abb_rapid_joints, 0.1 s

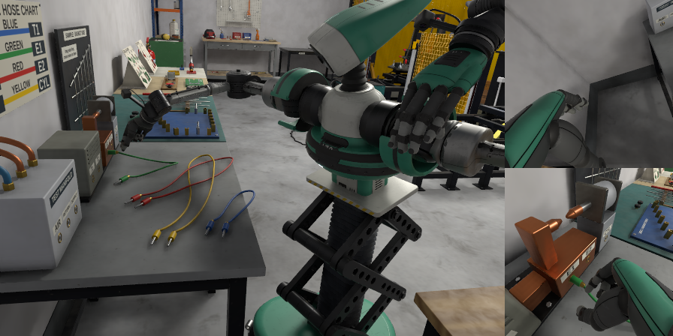R joints 80 91 -74 102 46 -76 132, 512 -593 86, 52 -4 -86, -20 -98 -7, 13, tips 15 27 125, 15 66 125, 6 43 74, -10 40 66, -21 39 59. L joints 134 92 -63 123 102 -108 34, 338 351 362, 0 0 -100, -100 0 0, 96, tips 15 12 123, 21 -106 124, 4 -106 125, -13 -107 122, -28 -104 102. Torso joints 177. Base. Camera 881 645 520, -56 -74 -38, -81 58 5
T_ROB_R: MoveAbsJ [80.3,91.1,-74.2,102.2,45.7,-76.1,132.1], vmax, fine, tool0;
T_ROB_R: g_MoveTo 12.7;
T_ROB_R: Set_thumb [15.3,27.0,124.6];
T_ROB_R: Set_index [15.3,66.0,125.4];
T_ROB_R: Set_middle [6.1,43.4,74.5];
T_ROB_R: Set_ring [-9.9,40.2,65.7];
T_ROB_R: Set_little [-21.1,39.1,59.5];
T_ROB_L: MoveAbsJ [133.6,91.9,-63.1,123.5,102.3,-107.6,33.6], vmax, fine, tool0;
T_ROB_L: g_MoveTo 96.0;
T_ROB_L: Set_thumb [15.0,12.0,123.1];
T_ROB_L: Set_index [21.1,-105.7,124.2];
T_ROB_L: Set_middle [4.0,-106.2,125.3];
T_ROB_L: Set_ring [-12.6,-106.9,121.5];
T_ROB_L: Set_little [-28.1,-104.4,102.2];
Set_torso [177.0];
Set_base [0.0,0.0,0.0];

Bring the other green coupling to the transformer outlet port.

T_ROB_R: MoveAbsJ [79.7,91.4,-73.9,105.3,44.8,-73.9,128.7], vmax, fine, tool0;
T_ROB_R: g_MoveTo 12.3;
T_ROB_R: Set_thumb [15.6,27.6,124.6];
T_ROB_R: Set_index [15.2,65.9,125.4];
T_ROB_R: Set_middle [6.1,43.7,74.6];
T_ROB_R: Set_ring [-10.0,39.9,65.2];
T_ROB_R: Set_little [-20.7,39.1,59.1];
